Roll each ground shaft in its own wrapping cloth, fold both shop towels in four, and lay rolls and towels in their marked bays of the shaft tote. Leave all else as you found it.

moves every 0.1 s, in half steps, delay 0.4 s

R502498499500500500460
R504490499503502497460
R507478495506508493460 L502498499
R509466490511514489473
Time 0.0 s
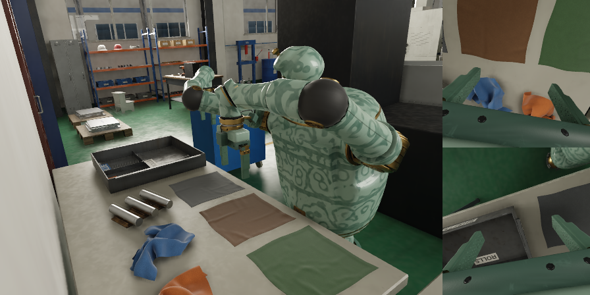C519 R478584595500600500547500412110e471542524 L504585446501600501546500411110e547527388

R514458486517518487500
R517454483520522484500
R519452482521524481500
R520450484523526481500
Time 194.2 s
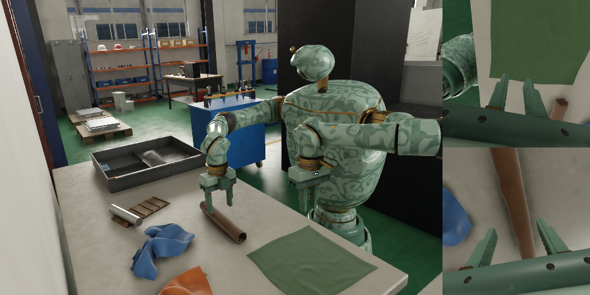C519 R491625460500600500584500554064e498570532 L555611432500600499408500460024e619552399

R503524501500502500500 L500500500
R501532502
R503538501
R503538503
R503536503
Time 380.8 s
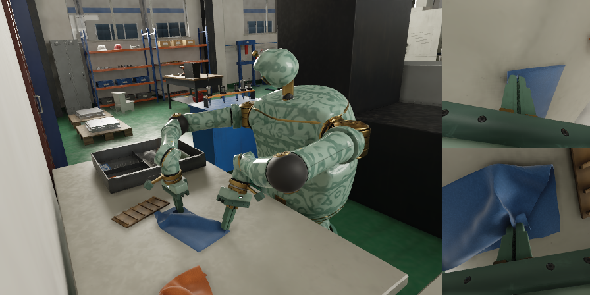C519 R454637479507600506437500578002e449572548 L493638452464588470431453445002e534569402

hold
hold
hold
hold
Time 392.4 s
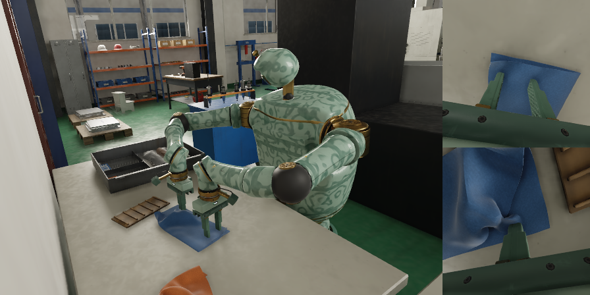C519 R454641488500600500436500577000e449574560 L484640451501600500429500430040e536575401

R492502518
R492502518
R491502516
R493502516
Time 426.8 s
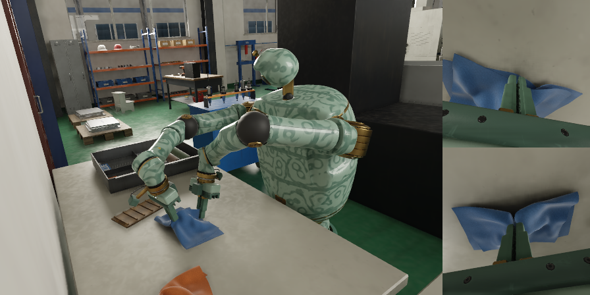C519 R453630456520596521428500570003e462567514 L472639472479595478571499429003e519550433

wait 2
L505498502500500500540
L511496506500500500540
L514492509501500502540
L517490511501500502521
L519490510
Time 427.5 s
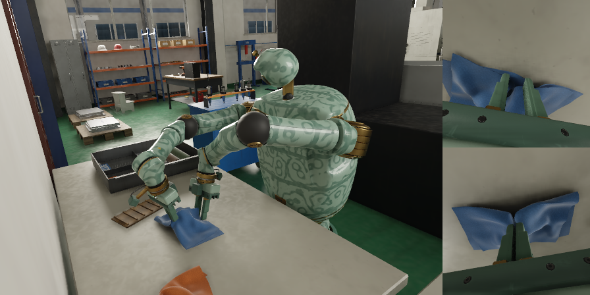C519 R453630456520596521428500570003e462567514 L472639472479595478571499429024e519550433

L519488510
L519486510
L517484511501500502500
L516486507
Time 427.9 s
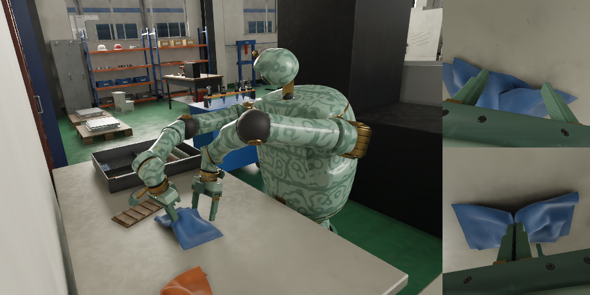C519 R453630456520596521428500570003e462567514 L475638473479595479571500429085e519549433

L512486504
L510488503
L507492502
L504496500
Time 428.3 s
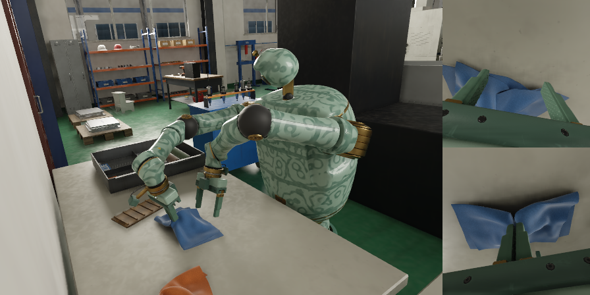C519 R453630456520596521428500570003e462567514 L478635475478595479571501429085e520545434

hold
hold
L499498498501502497460
L498500494504506494460
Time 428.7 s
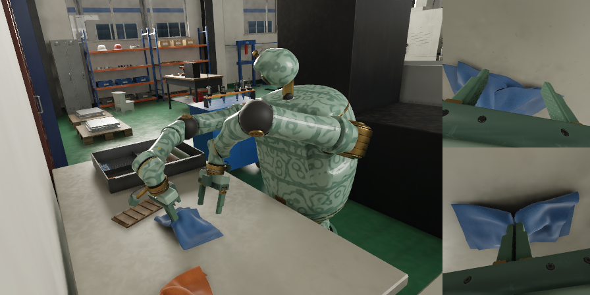C519 R453630456520596521428500570003e462567514 L480633476478595479571501429085e521543433

L497502493507508491462
L496502491509508490500
L494502490511510489500
L494504490510512488500
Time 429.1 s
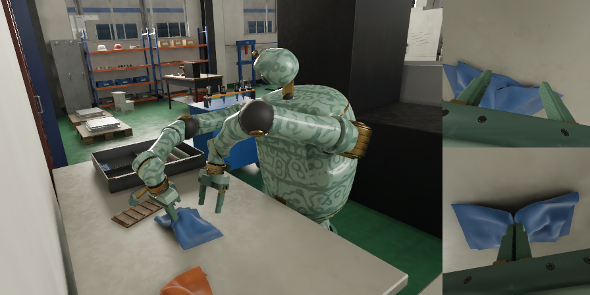C519 R453630456520596521428500570003e462567514 L480633476479596480570501428062e521543433

L494506490510512488500
L493508492512510487500
L491508493512510487500
L490508491511510485500
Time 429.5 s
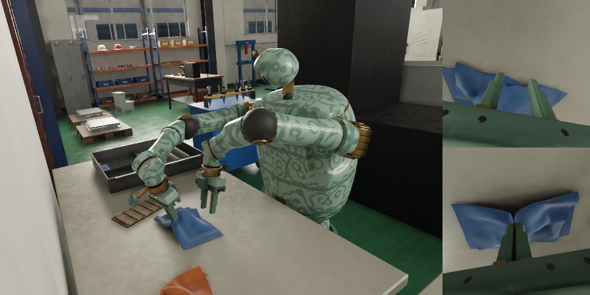C519 R453630456520596521428500570003e462567514 L479634473485598488565500424040e522547427

L491512493509510486500
L492514495509510486500
L495514498
L499514498
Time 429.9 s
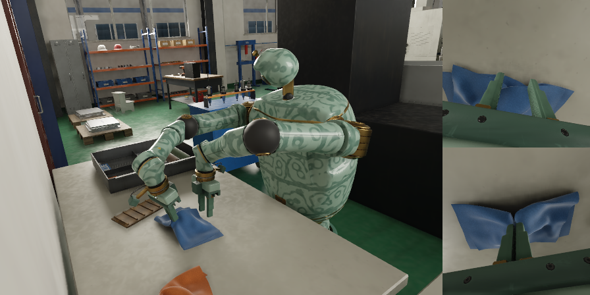C519 R453630456520596521428500570003e462567514 L477636472495600497558501419040e522553422

L502512499500500500500
L500510500
hold
hold
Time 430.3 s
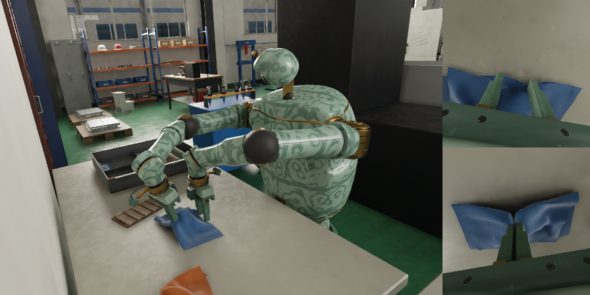C519 R453630456520596521428500570003e462567514 L475639470503600502554500416040e522559421

hold
L503500501
L503502501
L502504499
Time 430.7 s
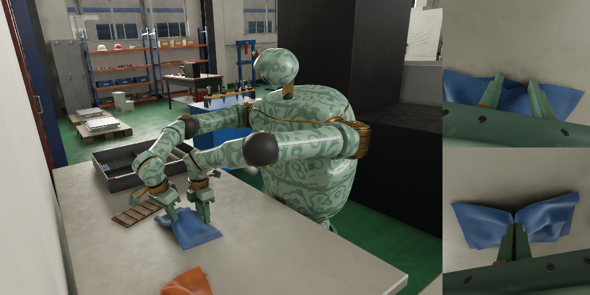C519 R453630456520596521428500570003e462567514 L475640470503600502554500416040e521560421

L500506500
hold
hold
hold
hold
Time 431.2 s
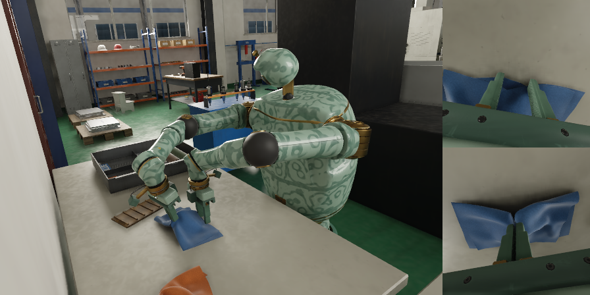C519 R453630456520596521428500570003e462567514 L476640470503600502554500416040e521560421

L502504499
L502504499499500498500
L503504501497500499500
L501504502497500497500
L500506500
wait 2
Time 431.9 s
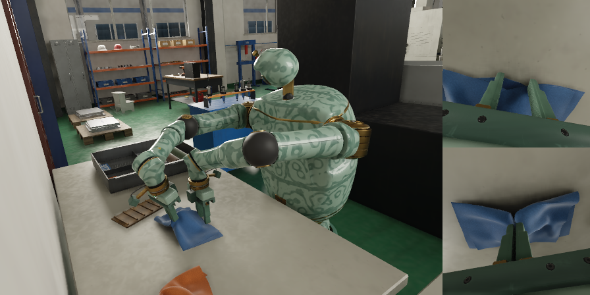C519 R453630456520596521428500570003e462567514 L476641470503600501554499416040e521560422

hold
L502504499497500499490
L504504499
L505504496500500500500
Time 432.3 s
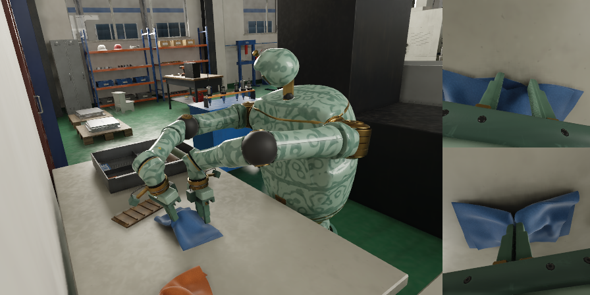C519 R453630456520596521428500570003e462567514 L475641470504600500554498416040e521560423

L506504493
hold
hold
hold
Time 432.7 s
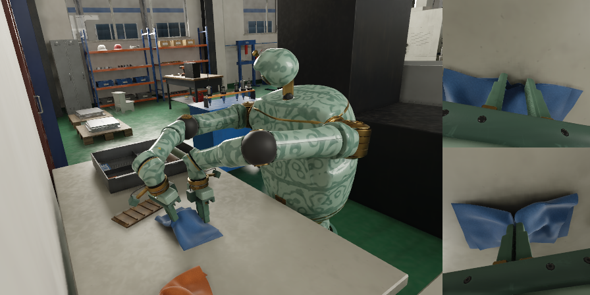C519 R453630456520596521428500570003e462567514 L476641470504600499554497416030e521560423

L504504499499500498490
L505504496
L504504494
L505504496497500499500
L505504496
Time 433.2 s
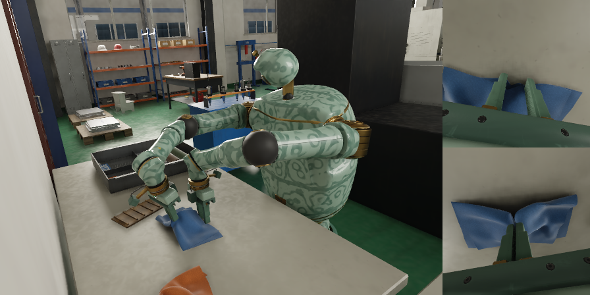C519 R453630456520596521428500570003e462567514 L476641469504600500554498416030e521560422

hold
hold
hold
L503504497499500498492
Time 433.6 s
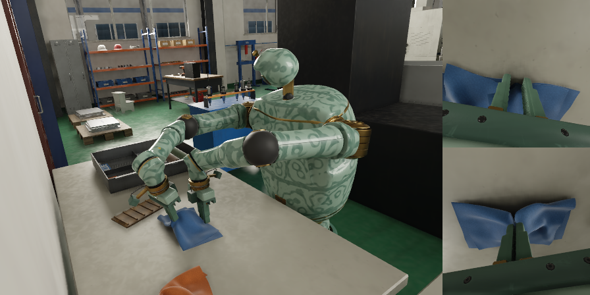C519 R453630456520596521428500570003e462567514 L477641469504600499554497416020e521560421

hold
L504504494
L506504493499500498500
hold
hold
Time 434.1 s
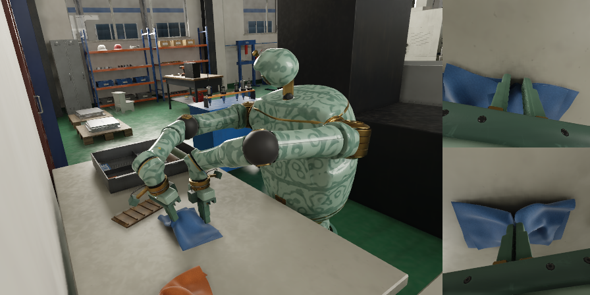C519 R453630456520596521428500570003e462567514 L477641468505600499554496416012e521560421

hold
L504504499499500498494
L503504497499500498494
L505504496
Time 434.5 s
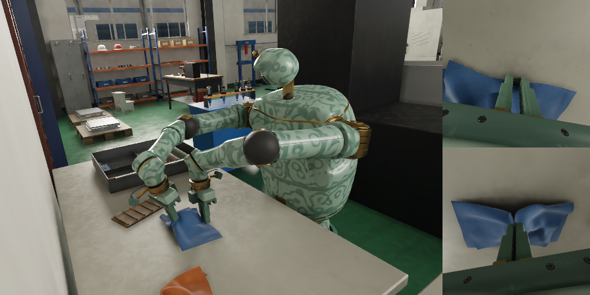C519 R453630456520596521428500570003e462567514 L477640467505600498554496416012e522559421

L504504494
hold
hold
hold
hold
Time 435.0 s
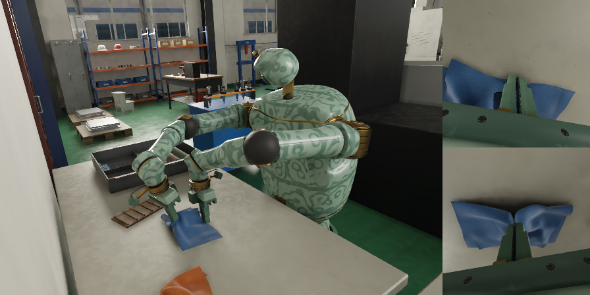C519 R453630456520596521428500570003e462567514 L478640467506600498554495416004e522559420

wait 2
L501494502501498502500
L499488503500494504500
L497484503500494506500
L496482506500494506495
L494478507500494506500
L494478507500494504500
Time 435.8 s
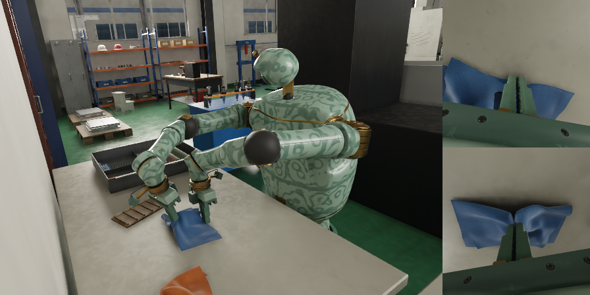C519 R453630456520596521428500570003e462567514 L478640467505600498554496416003e522559420

L493480505500494504500
L495482504500494506500
L499488503
L501494502501498502500
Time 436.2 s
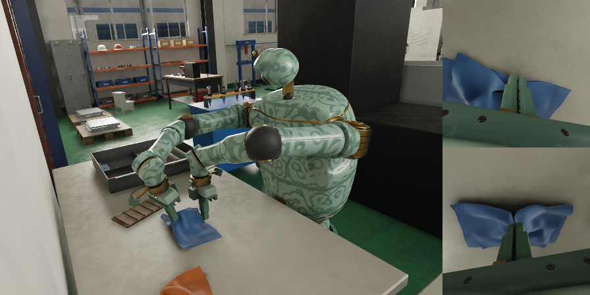C519 R453630456520596521428500570003e462567514 L477637467501600498558498419002e523556420

hold
hold
R500508500497500503500 L500506500
R500518500493500505500 L502512499
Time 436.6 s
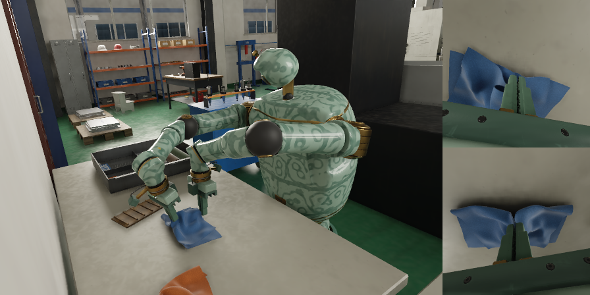C519 R453630456520596521428500570003e462567514 L476633468497600498561500421002e523553420

R501524502492500507500 L502514499
R503522501492500507500 L502512499
R503512501493500505500
L501502502
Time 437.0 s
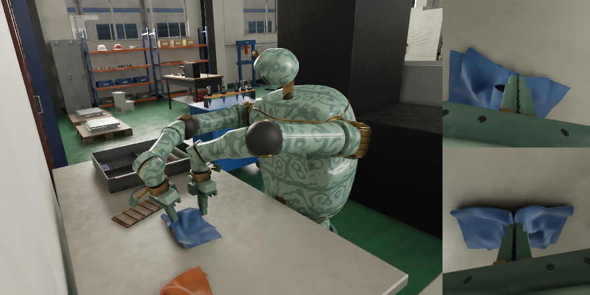C519 R453631456519596520428500570003e462567514 L476634468497600499562501421002e523553420

hold
hold
R502498499500500500528 L500500500500500500528
hold
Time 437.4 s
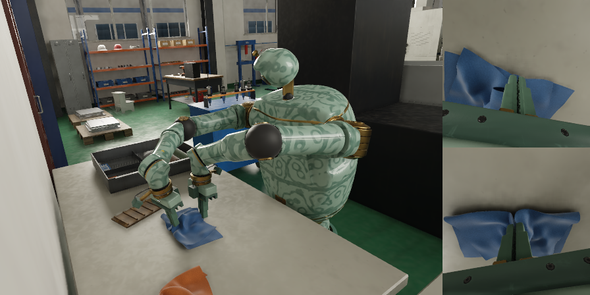C519 R453635456515598515428500570003e459570518 L476636468497600499562501421002e523555420

hold
hold
hold
hold
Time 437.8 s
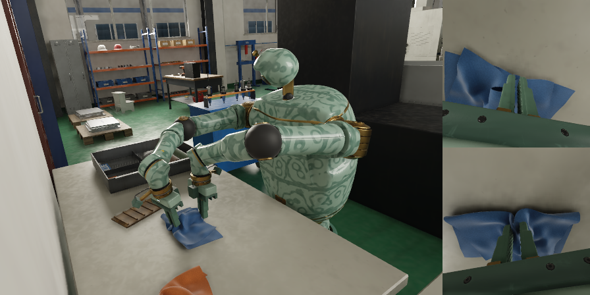C519 R453635456515598515428501570028e459570519 L476636468497600499562501421022e523555420

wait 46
R501488502499502503504 L503486501500500500504
R501474502497504503500 L503474501
R501460502496508506500 L504462500
R499454503497510508500 L506458500
R500462504497514508500 L506462500500504500500
R498472507497520508500 L508472499500510500500
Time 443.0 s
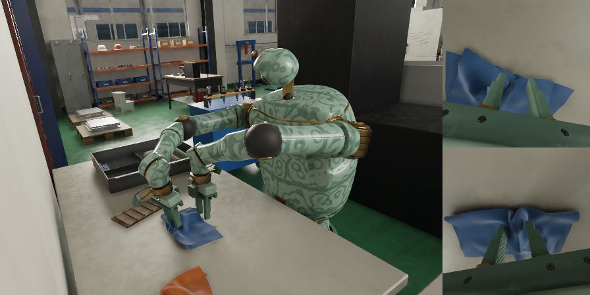C519 R453634456514598514429500570035e459569519 L476635468497600499562501421034e523555420

R498484511498528505500 L509482496499520498500
R499488513500532504500 L510488494499526498500
R498492518500536504500 L512492491501530497500
R499494520500536504500 L513492491501532497500
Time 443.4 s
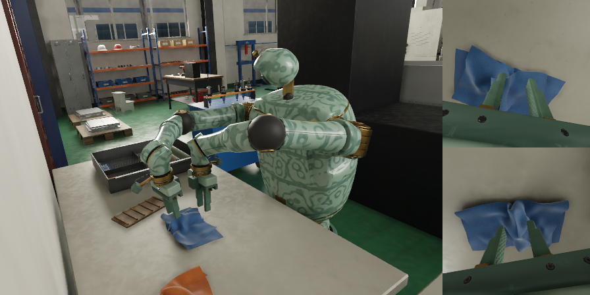C519 R453626457510599510435499576035e457564522 L477627468497600499560501420034e525550419

R496494523500536504500 L515494490499532498500
R497494525500536504500 L517494487499530498500
R497494527500536504500 L516496485501530497500
R497496527500536506500 L516496485501532497500
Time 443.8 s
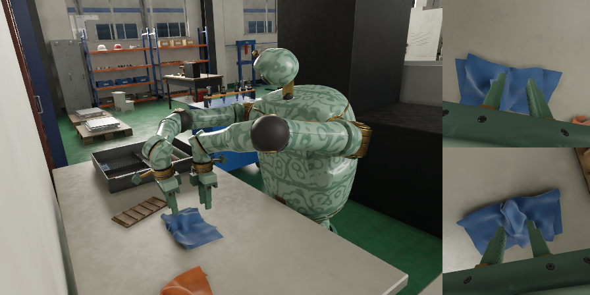C519 R452623460508599507456497590035e455564528 L479625466498600500543500410034e526549416

R497496527500536506500 L514498486500532500500
R500498528500536504500 L514496486500530500500
R502498527500536504500 L512496487499530498500
R503498525500536504500 L511498489499532498500
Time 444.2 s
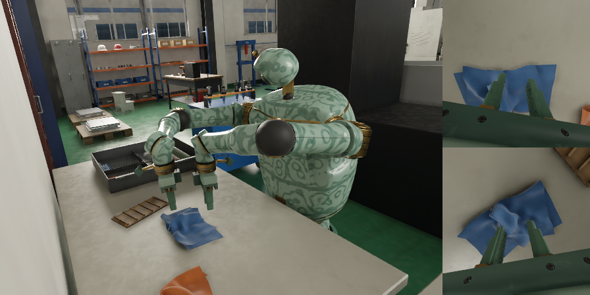C519 R451622465506600504481497598035e452564534 L482624464500600500522500402034e529551412

R502498523500536504500 L507500491499530498500
R506498521501536502500 L505498492500528500500
R507500523500536500500 L505498492500528500500
R509502524500536500500 L506500493500530500500
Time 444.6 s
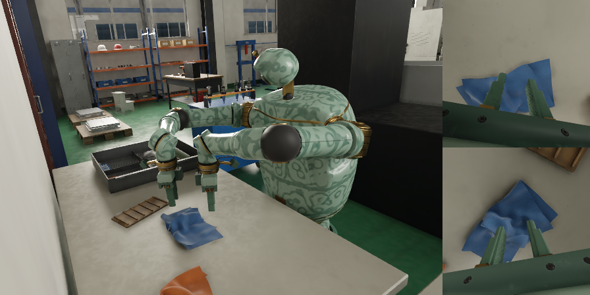C519 R451622470503600503508497600035e451565541 L484623461500600500499500400034e531553408

R511502524499536503500 L504500494500530500500
R513502523499536503500 L503500492500528500500
R514504525500536500500 L505500492499528498500
R514504525500536500500 L504500494499530498500
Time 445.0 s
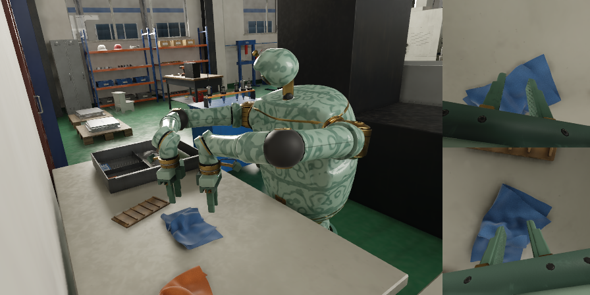C519 R452622475502600502534498594035e449567546 L485623459500600500477500403034e533555406

R516504524501536502500 L502502495500530500500
R520504524501536502500 L502502495500528500500
R521506526500536500500 L502502493500528500500
R521508526500536500500 L502502495500528500500
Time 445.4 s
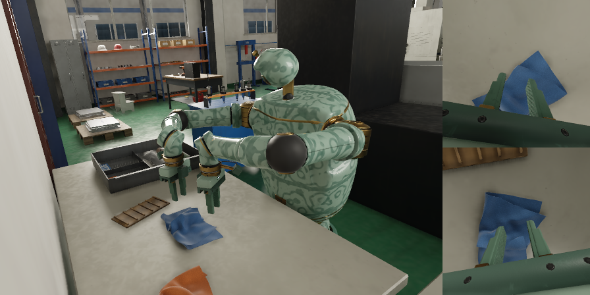C519 R455623480502600501557499582035e449569552 L486623457501600500457500410034e534557404

R519508523500532500500 L500502496500526500500
R517506517500528500500 L500500496500522500500
R514504514500520500500 L499502498500516500500
R511502511500514500500 L500502500500510500500
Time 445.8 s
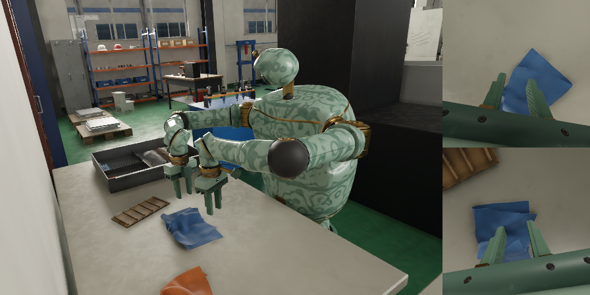C519 R458624485501600500577499564035e449572556 L486624456501600500439501421034e534560403

R505500507500508500500
L500498500498502501500
hold
hold
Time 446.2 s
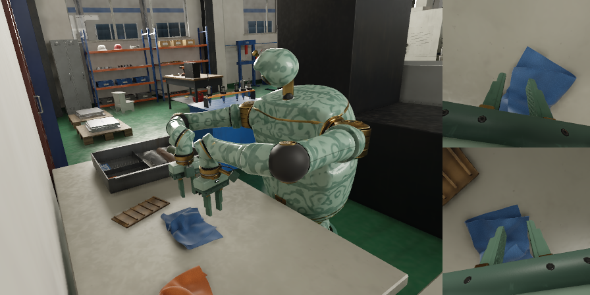C519 R461626489500600500587500549035e449574560 L486624455501600500428501430034e535562402

R501504497501500502505 L497504497501498502505
R502508493501502502500 L492508495501496502500
R504512488498504501500 L486514491502494499497
R503516486498504501500 L483516489502492499500
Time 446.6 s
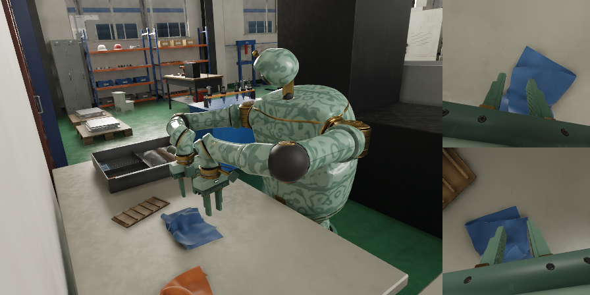C519 R462626489500600500589500546035e449575561 L486624455501600499427500432034e534562402

R501522487499506503505 L483522489500492500500
R502524489499506503496 L484524491500490500500
R503524490499506503500 L486526492500490500500
R502524493501506502500 L492526495501490502500
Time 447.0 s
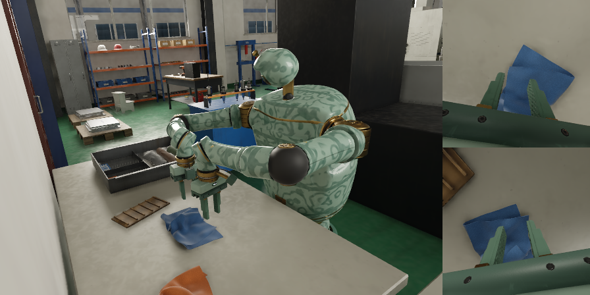C519 R462628488500600499589501545035e449576559 L483627454501600500429501429036e534564402

R500526496 L494528496
R499526498498504501500 L497528499501496502500
R500526500498502501500 L501526502
R503522501 L501522502500498500500
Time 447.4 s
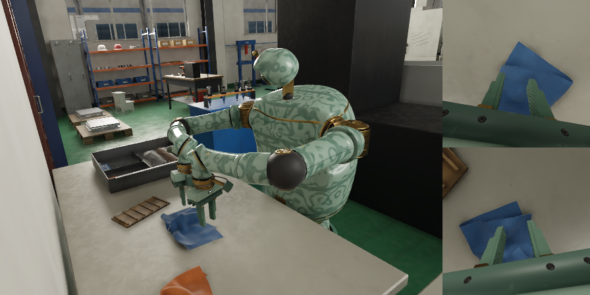C519 R462633485498600499591502541036e449579557 L480632452501600500434501425036e533567403

R503518501 L500516500
R500512500 L502512499
R500506500 L502506499
hold
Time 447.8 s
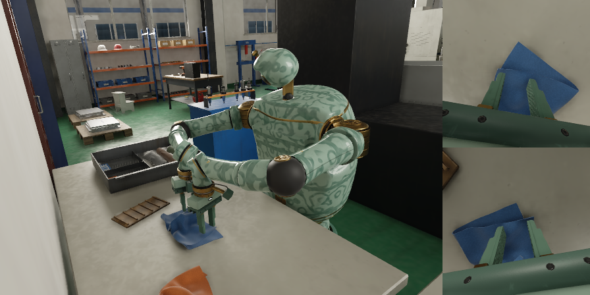C519 R462639485498600499592502539036e450583556 L479638452501600501436501423036e533571403

hold
R501500502
hold
R501502502 L501502502
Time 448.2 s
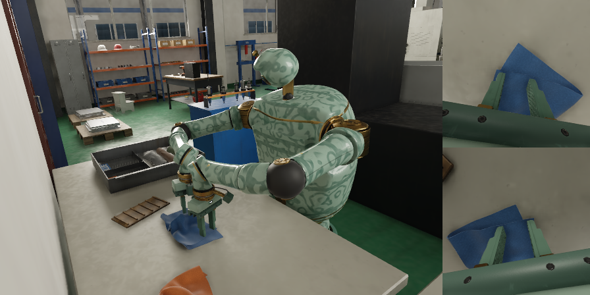C519 R462641485498600499592503539036e450584556 L480640452501600501437501423036e533573403

R500504500 L501504502
L501506502
L500508500
R501506502
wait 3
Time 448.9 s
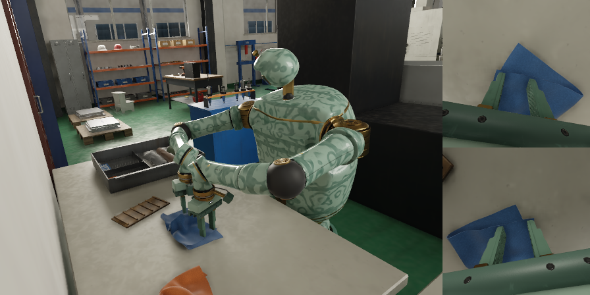C519 R462641485498600499592503539036e450584556 L480640452500600501437501423036e533573404

L500506500
R500506500502500499500
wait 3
R501506502500500500490 L501506502500500500490
R501504502
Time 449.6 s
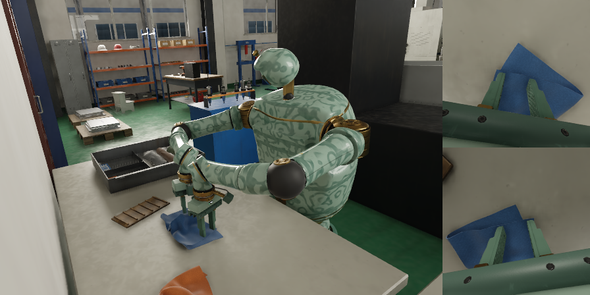C519 R462641485498600499592502539036e450584556 L479640452501600501437501423036e533573404

hold
L500504500
R500506500502500499500
L500504500500500500497
L500504500500500500496
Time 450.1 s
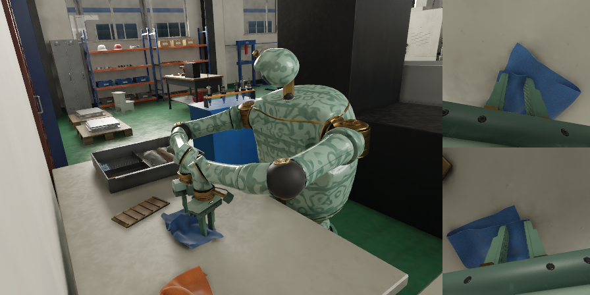C519 R462641485498600499592502539026e450584556 L480640452501600501437501423027e533573404

hold
L500504500500500500503
R500504500500500500490 L500504500500500500493
L502506499
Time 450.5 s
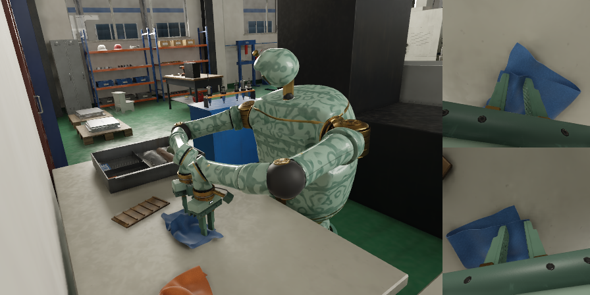C519 R462641485499600500592501539026e450584556 L479640452501600501437501423023e533573404

hold
R498506501499502498500
hold
hold
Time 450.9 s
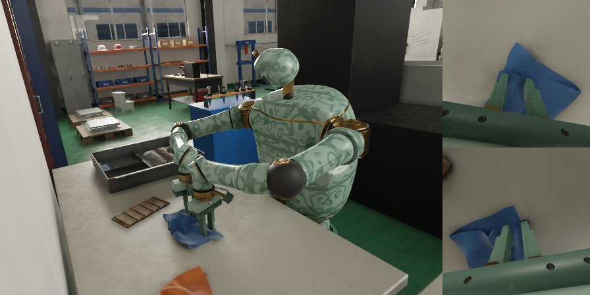C519 R462641485499600500592501539018e450584556 L479640452500600501437501423017e533573404

R500506500502500499491 L500504500499500498492
R500506500502500499491 L500506500499500498492
R500506500500500500491 L500506500500500500495
R500504500500500500494
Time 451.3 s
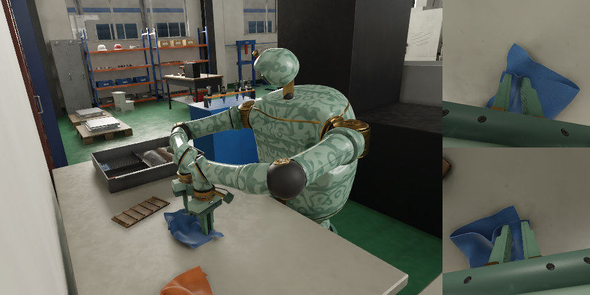C519 R462641485500600500592501539018e450584556 L479640452500600501437501423017e533573403

R500504500500500500494
R498506501500500500494
R498506501500500500494
R500506500500500500494
